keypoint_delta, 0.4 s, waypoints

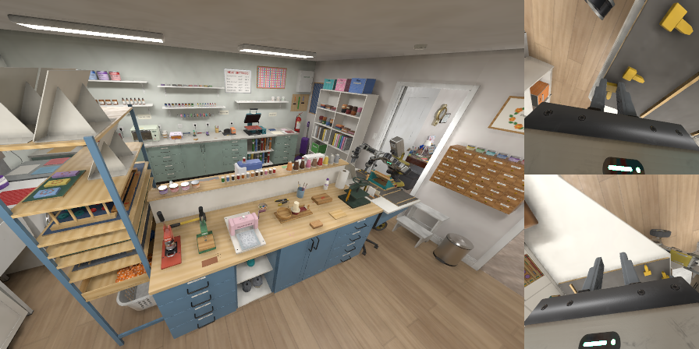R 1442 1082 2418, -4 100 4, 94 3 33, 30. L 1622 1170 2327, -11 98 14, -79 0 -61, 19. Base. Camera 1199, 2 49 87, 100 -5 0

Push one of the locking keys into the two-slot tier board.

R500500500 L509406382515499513487500487 B500500500
